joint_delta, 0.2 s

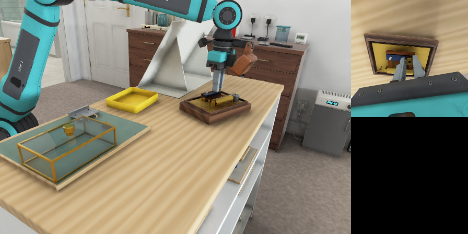R joints -18 21 80 0 79 26, 827 244 74, 0 -1 -100, 13 99 -1, 18. Camera 1044 -549 334, -38 82 -42, 90 44 5

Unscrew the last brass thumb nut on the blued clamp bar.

R501501500503497134494
